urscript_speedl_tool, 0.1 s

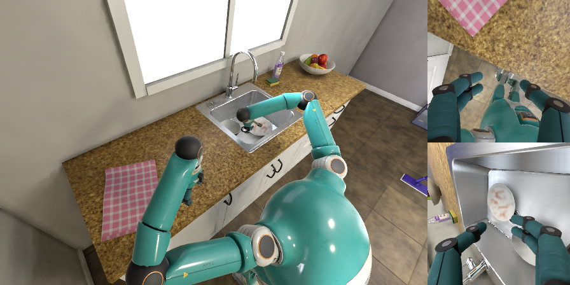R 275 776 879, 42 69 59, -43 72 -54, 42, tips 0 -30 145, 12 29 146, -12 29 146. L -45 632 334, 1 100 0, 44 0 90, 64, tips 0 46 146, 12 -35 147, -12 -35 147. Camera 1722, 4 74 67, 100 -5 0

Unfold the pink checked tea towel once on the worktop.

speedl(in_tool([0.024, 0.033, -0.166, -0.35, 0.18, 0.42]), a=5) # right
rq_move(171) # right
set_thumb([0.000, 0.000, 0.000]) # right
set_index([0.000, 0.000, 0.000]) # right
set_middle([0.000, 0.000, 0.000]) # right
speedl(in_tool([0.078, -0.043, 0.077, -0.01, -0.01, -0.37]), a=5) # left
rq_move(155) # left
set_thumb([0.000, -0.017, 0.000]) # left
set_index([0.000, -0.014, 0.000]) # left
set_middle([0.000, -0.014, 0.000]) # left
